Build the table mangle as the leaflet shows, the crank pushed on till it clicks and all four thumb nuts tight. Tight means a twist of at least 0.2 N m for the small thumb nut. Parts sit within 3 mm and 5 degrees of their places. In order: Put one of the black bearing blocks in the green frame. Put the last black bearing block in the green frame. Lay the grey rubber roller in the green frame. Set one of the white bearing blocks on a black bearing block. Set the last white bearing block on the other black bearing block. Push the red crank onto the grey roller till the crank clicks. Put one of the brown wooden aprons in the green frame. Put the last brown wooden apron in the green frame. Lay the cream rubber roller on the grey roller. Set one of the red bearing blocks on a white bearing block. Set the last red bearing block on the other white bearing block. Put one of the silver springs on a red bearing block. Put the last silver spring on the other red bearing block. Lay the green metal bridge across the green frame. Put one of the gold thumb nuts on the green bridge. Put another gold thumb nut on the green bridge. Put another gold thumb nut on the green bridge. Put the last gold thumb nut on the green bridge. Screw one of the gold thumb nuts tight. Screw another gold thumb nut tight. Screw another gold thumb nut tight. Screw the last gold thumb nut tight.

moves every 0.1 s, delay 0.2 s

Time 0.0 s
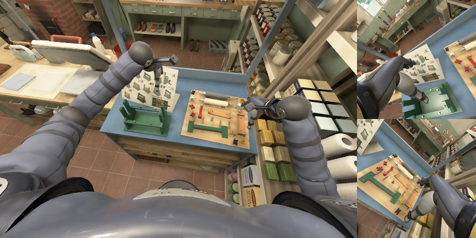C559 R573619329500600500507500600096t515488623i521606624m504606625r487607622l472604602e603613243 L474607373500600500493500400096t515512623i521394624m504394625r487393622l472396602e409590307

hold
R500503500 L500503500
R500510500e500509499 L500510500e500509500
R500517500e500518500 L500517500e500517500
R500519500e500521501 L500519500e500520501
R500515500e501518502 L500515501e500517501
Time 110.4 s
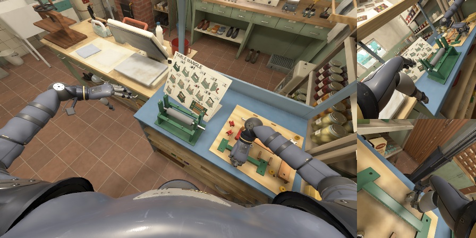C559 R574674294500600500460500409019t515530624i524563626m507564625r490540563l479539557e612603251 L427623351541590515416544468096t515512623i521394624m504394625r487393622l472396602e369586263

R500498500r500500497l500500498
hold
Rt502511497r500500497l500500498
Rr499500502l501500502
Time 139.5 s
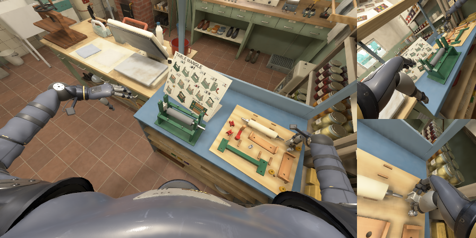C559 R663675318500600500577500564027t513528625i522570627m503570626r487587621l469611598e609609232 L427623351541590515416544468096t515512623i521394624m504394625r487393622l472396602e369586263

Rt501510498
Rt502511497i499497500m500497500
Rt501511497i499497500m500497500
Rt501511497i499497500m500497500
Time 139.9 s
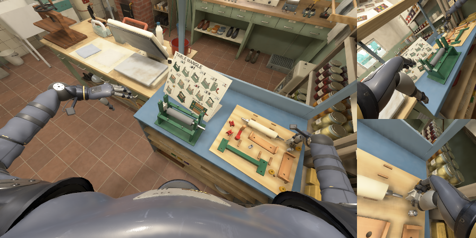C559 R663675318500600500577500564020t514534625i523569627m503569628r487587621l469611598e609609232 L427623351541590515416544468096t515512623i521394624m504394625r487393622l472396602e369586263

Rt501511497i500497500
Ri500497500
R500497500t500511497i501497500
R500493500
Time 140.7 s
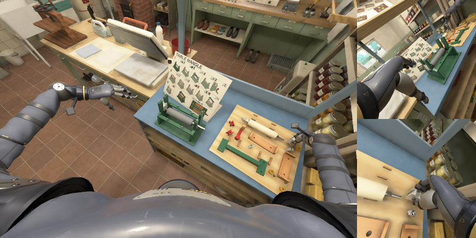C559 R663670318500600500577500564018t515538624i523572628m503571629r487587621l469611598e610607230 L427623351541590515416544468096t515512623i521394624m504394625r487393622l472396602e369586263

R500491500
hold
hold
Re497503501
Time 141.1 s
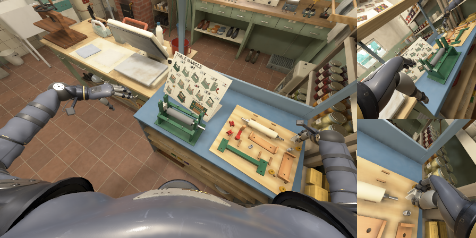C559 R663665318500600500577500564018t515538624i523572628m503571629r487587621l469611598e612606229 L427623351541590515416544468096t515512623i521394624m504394625r487393622l472396602e369586263

R500499500e488512505
Re479520509
Re476521512
Re476519514
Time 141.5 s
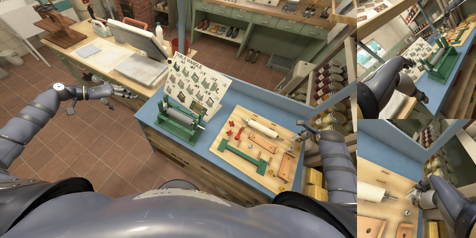C559 R663665318500600500577500564018t515538624i523572628m503571629r487587621l469611598e606611231 L427623351541590515416544468096t515512623i521394624m504394625r487393622l472396602e369586263

Re478516515
hold
hold
hold
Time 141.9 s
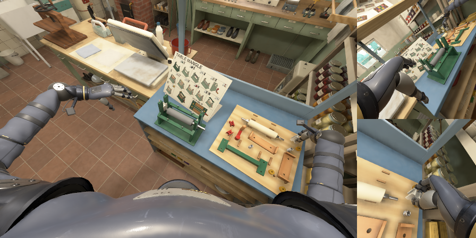C559 R663665318500600500577500564018t515538624i523572628m503571629r487587621l469611598e598617236 L427623351541590515416544468096t515512623i521394624m504394625r487393622l472396602e370586263

R487491501500495500500
R472482503500489500500
R462476504500485500500
R456472505501483501500
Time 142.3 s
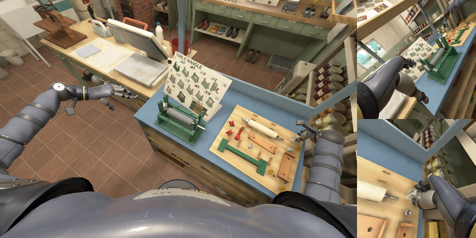C559 R658662318500600500573500568018t514538624i523572628m503571629r487587621l469611598e598617233 L427623351541590515416544468096t515512623i521394624m504394625r487393622l472396602e369586263

R454471506501482501500
R454471506500481501500
R454472506500481501500
R453473506501481501500e502498496
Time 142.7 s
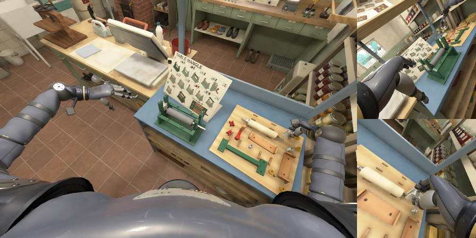C559 R640650321500600501553499585018t514538624i523572628m503571629r487587621l469611598e598617226 L427623351541590515416544468096t515512623i521394624m504394625r487393622l472396602e370586263

R452474506501481501500
R451475506500480501500
R450476506500480501500
R450478507501480501500
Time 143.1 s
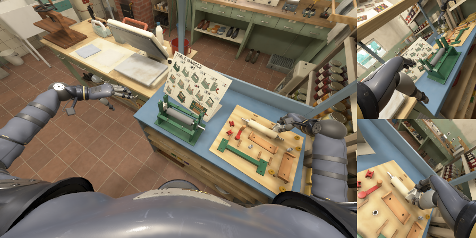C559 R619638324500600502526498596018t514538624i523572628m503571629r487587621l469611598e600615225 L427623351541590515416544468096t515512623i521394624m504394625r487393622l472396602e369586263

R450480507501479502500
R449481507501479502500
R448483507501480501500
R448485507501479500500e501500523
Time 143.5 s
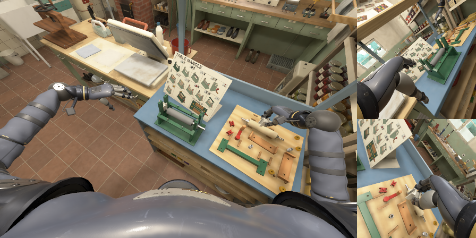C559 R597629327498600503495497600018t514538624i523572628m503571629r487587621l469611598e603614230 L427623351541590515416544468096t515512623i521394624m504394625r487393622l472396602e369586263

R448487507500479501500e498501527
R447489507500479501500e496501529
R447491507501478501500e494502530
R447493507501478501500e490503531
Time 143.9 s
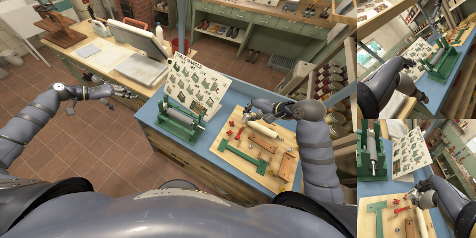C559 R574623330497600503464496593018t514538624i523572628m503571629r487587621l469611598e602614242 L427623351541590515416544468096t515512623i521394624m504394625r487393622l472396602e369586263

R446495507501479501500
R446497507501479501500
R446498507501479501500
R447499507501479501500
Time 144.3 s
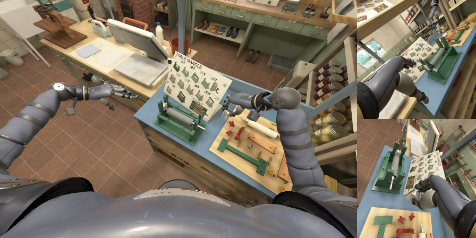C559 R549620333496600503436495576018t514538624i523572628m503571629r487587621l469611598e597615256 L427623351541590515416544468096t515512623i521394624m504394625r487393622l472396602e369586263

R454506506501482501500
R464512505501485501500e479505515
R480516502
R494516500500498501500
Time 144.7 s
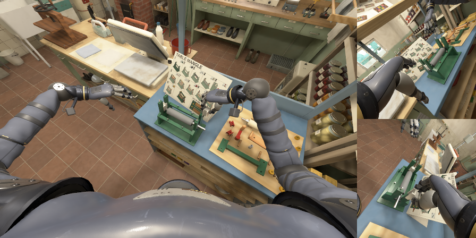C559 R528622336494600502416494554018t514538624i523572628m503571629r487587621l469611598e588616268 L427623351541590515416544468096t515512623i521394624m504394625r487393622l472396602e370586262

R501510499
hold
R501500500
hold
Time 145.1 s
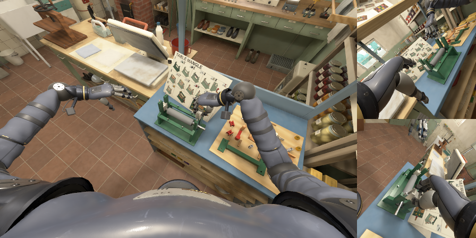C559 R524627337493600502414493550018t514538624i523572628m503571629r487587621l469611598e586617267 L427623351541590515416544468096t515512623i521394624m504394625r487393622l472396602e369586263

R500500500501500501500
R501501500503500503500
R503502499504500504500
R504503499504499504500
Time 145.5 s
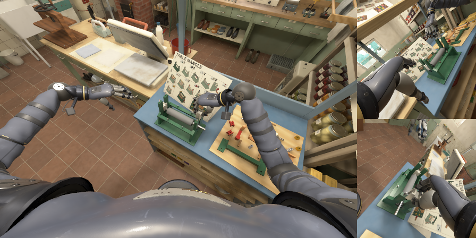C559 R525627337492600503414492550018t514538624i523572628m503571629r487587621l469611598e587617265 L427623351541590515416544468096t515512623i521394624m504394625r487393622l472396602e370586263

R503503500504499503500
R501504500
R499505500
R499505500
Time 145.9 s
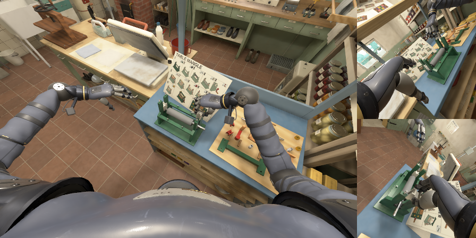C559 R526628337487599509414484548018t514538624i523572628m503571629r487587621l469611598e588618261 L427623351541590515416544468096t515512623i521394624m504394625r487393622l472396602e369586263

R500504500
R500503500
hold
hold
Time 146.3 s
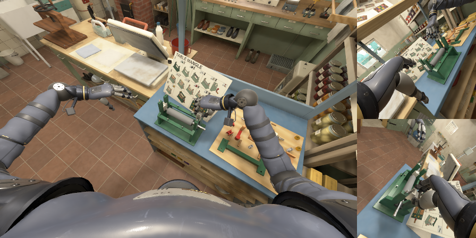C559 R526630337487599509414484548018t514538624i523572628m503571629r487587621l469611598e588619260 L427623351541590515416544468096t515512623i521394624m504394625r487393622l472396602e369586263

R500500500
R500501500
R500508500498500498500
R499516501497500495500
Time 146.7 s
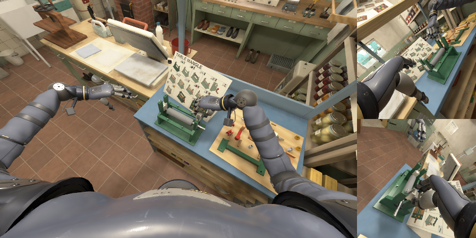C559 R525631337487599509414484548018t514538624i523572628m503571629r487587621l469611598e588619260 L427623351541590515416544468096t515512623i521394624m504394625r487393622l472396602e369586263

R499520501496500494500
R498521501496500494500
R499521501496500494500
R499521501497500494500
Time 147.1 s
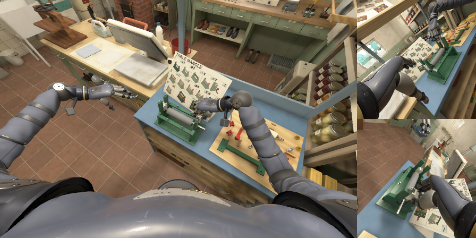C559 R525638337494600504413493549019t514538624i523572628m503571629r487587621l469611598e586619262 L427623351541590515416544468096t515512623i521394624m504394625r487393622l472396602e369586263

R499521501
R500519500
R500514500
R500510500
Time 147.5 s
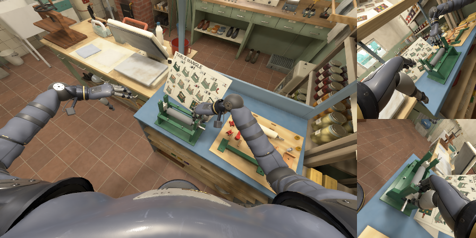C559 R525647337501600500413500549019t515537625i523572628m503571629r487587621l469611598e585620261 L427623351541590515416544468096t515512623i521394624m504394625r487393622l472396602e370586263

hold
R500502500
hold
hold
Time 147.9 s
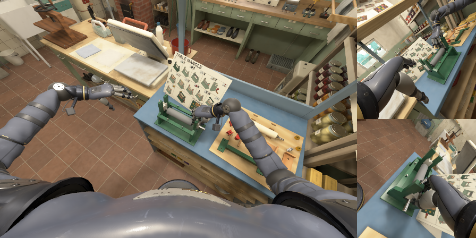C559 R525651337500600500413500549019t515537625i523572628m503571629r487587621l469611598e585620261 L427623351541590515416544468096t515512623i521394624m504394625r487393622l472396602e369586263

Rt499495500i500504500m500504500
Rt500498499i499503500m501503500
Rt501498499
R500500500499500500500t501497499i499503500m500503499
Rt499494500
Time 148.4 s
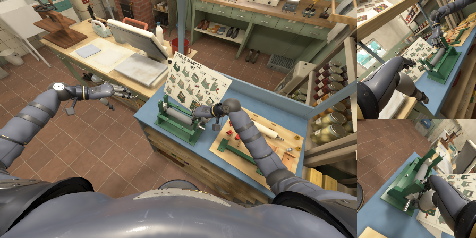C559 R525651337501600500413500549024t514535624i522575628m504573629r487587621l469611598e585620261 L427623351541590515416544468096t515512623i521394624m504394625r487393622l472396602e370586263

Rt498493500m500503499
Rt497492500i499503499m500503499
Rt497492500
Rm500503499
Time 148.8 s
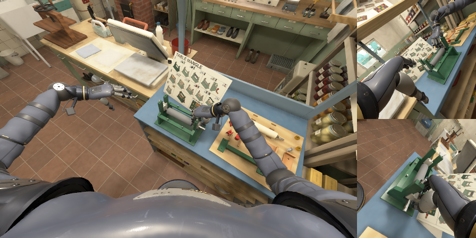C559 R525651337501600500413501549034t513528624i522577628m504577628r487587621l469611598e585620261 L427623351541590515416544468096t515512623i521394624m504394625r487393622l472396602e369586263

Ri500503499m500503499
hold
Rt500499500i500503499m501502499
R500499500i500503499
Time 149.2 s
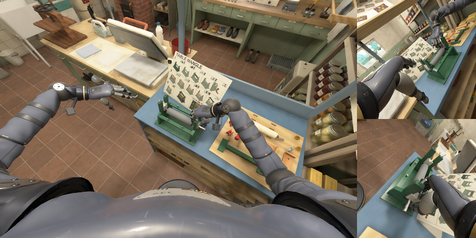C559 R525651337501600500413501549043t511522624i521580627m503580627r487587621l469611598e585620261 L427623351541590515416544468096t515512623i521394624m504394625r487393622l472396602e369586263

R500494500i500502499m500500499
R500486500i500500499
R501477500i500498499e499498506
R500470500
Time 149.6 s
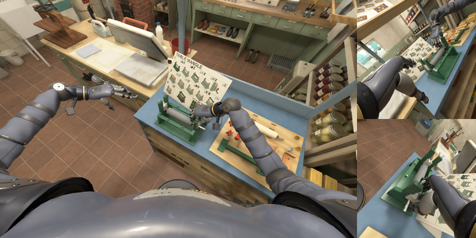C559 R525648337500600500413501549045t511522624i521583626m504580626r487587621l469611598e585619262 L427623351541590515416544468096t515512623i521394624m504394625r487393622l472396602e369586263

R500466500
R500466500i500499500
R500470500
R500476500
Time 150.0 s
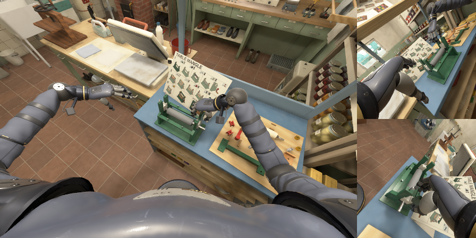C559 R525634337500600500413500549044t511522624i521581625m504580625r487587621l469611598e585617267 L427623351541590515416544468096t515512623i521394624m504394625r487393622l472396602e370586263

R501487500
hold
R500500500
hold
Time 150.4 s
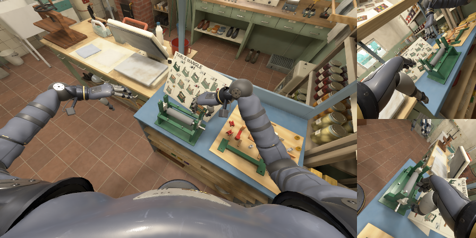C559 R525627337501600500413501549043t511522624i521580625m504580625r487587621l469611598e586616270 L427623351541590515416544468096t515512623i521394624m504394625r487393622l472396602e369586263

Rt501496501m501500500r500477493l502484508
Rt502495500i501501500m502500500r502456472l507447505
Rt503491500i502505500m502504500r502458461l510430478
Rt502484500i502513500m501513500r503476461l507447464
Rt502480500i501520500m501519500r501493474l503480463
Rt501476499i501518500m501521500r500498486l501497481
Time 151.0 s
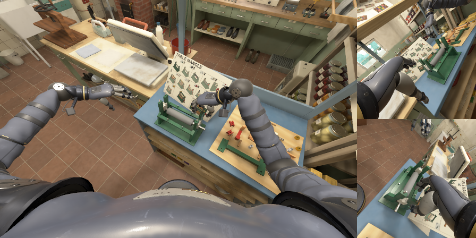C559 R525627337500600500413501549052t514515624i523583625m506582625r489543589l477546594e586616270 L427623351541590515416544468096t515512623i521394624m504394625r487393622l472396602e370586263

Rm500515500r500500492l501499491
Rr500501496l501499495
Rt500496499i500502499r500501497l501499496
Ri500502499l501500498
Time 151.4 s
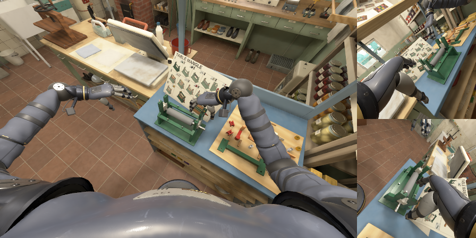C559 R525627337500600500413501549096t515490623i524604625m506605626r490539569l479538565e586616270 L427623351541590515416544468096t515512623i521394624m504394625r487393622l472396602e370586263

R503498501500504500500t500513501i500492500m500492499l500501496
R509496502500509500500t500517502i500490500m500488500r500500499
R517494504500516500500t500516501m500489500
R523492506500522500500t500512500i500491499m501488500
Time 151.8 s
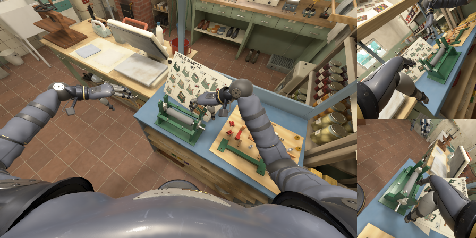C559 R526627338500600500415501553091t515494624i524598626m506602625r490540567l479538561e586616269 L427623351541590515416544468096t515512623i521394624m504394625r487393622l472396602e370586263

R526491506501526500500t500512500i500489500m501488500
R527491506500527499500t500512500i500488500m500488500e501504491
R527493506500527499500t500506500i500488500m500488500
R526496505500527500500t500503500i500495500m500495500
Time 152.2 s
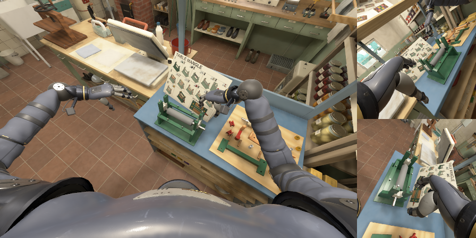C559 R536623340500600500438500579059t515512625i524585625m507587625r490540566l479539560e588617265 L427623351541590515416544468096t515512623i521394624m504394625r487393622l472396602e369586263

R527499504500527500500t500502500i500496500m500495500
R527503502500527499500t500501500i500499500m500499500
R527507500500527499500t500505499i500496499m500496499r500500498l500501498
R527510499500527499500t500501500i500499500m500499500r501500500l500501500
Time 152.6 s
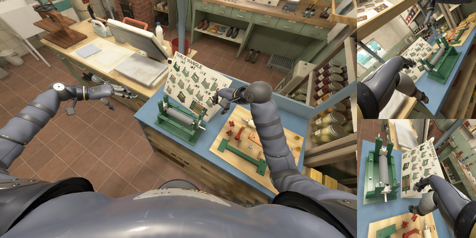C559 R549622342500600499476500597046t515517625i524577625m506578626r490540566l479539560e588619261 L427623351541590515416544468096t515512623i521394624m504394625r487393622l472396602e370586263

R527512498501527499500t500506499i500497500m500496499r500500499l500500499
R527516496500528500500t500499500i500501500m500499500r500500501l500500501
R526519494500528500500i500501500
R526522492500527499500
